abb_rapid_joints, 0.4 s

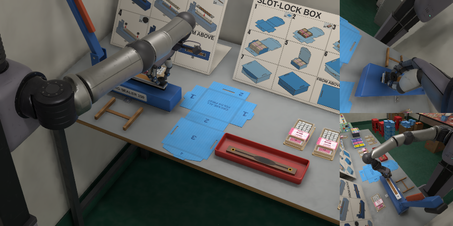R joints 91 18 58 30 -38 -104 -140, 543 -170 95, 0 0 -100, -85 53 0, 18, tips 11 25 104, 20 55 105, 4 55 104, -8 34 51. Torso joints 771. Camera -685 -938 1239, 64 39 -67, 49 -87 -3
MoveAbsJ [90.9,18.3,57.8,30.1,-37.9,-104.0,-140.1], vmax, fine, tool0;
g_MoveTo 17.5;
Set_thumb [11.4,24.8,103.7];
Set_index [20.5,55.2,104.8];
Set_middle [4.0,54.6,103.9];
Set_ring [-8.2,34.0,50.8];
Set_torso [771.4];

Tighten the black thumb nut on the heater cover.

MoveAbsJ [96.0,36.1,60.7,55.7,-33.3,-78.8,-105.0], vmax, fine, tool0;
g_MoveTo 1.8;
Set_thumb [16.4,52.0,91.6];
Set_index [17.9,40.3,99.8];
Set_middle [4.2,41.9,98.4];
Set_ring [-8.2,34.0,48.3];
Set_torso [769.9];
